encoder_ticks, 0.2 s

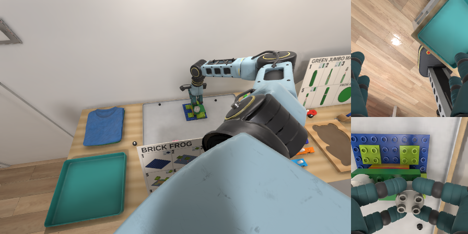R joints 23 82 -49 84 85 -63 37, 382 -536 68, 0 0 -100, 80 -60 0, 5, tips 19 -10 107, 19 11 107, -19 11 107, -19 -11 107. L joints 78 64 -54 100 -91 115 -56, 456 341 370, 0 0 -100, 0 -100 0, 112, tips 19 66 131, 19 -66 131, -19 -66 131, -19 66 131. Torso joints 727. Base. Head -48 55. Camera 101 -54 676, 38 -43 -82, -74 -67 0
2307,2980,1491,2999,3010,1326,2465,5,19,-10,107,19,11,107,-19,11,107,-19,-11,107,2934,2779,1430,3190,1014,3359,1414,112,19,66,131,19,-66,131,-19,-66,131,-19,66,131,727,0,0,2048,1502,2673

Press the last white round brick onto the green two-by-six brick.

2306,2978,1490,2998,3008,1327,2411,0,19,-7,105,19,5,103,-19,4,103,-19,-5,103,2934,2779,1430,3190,1014,3359,1414,112,19,66,131,19,-66,131,-19,-66,131,-19,66,131,727,0,0,2048,1503,2673
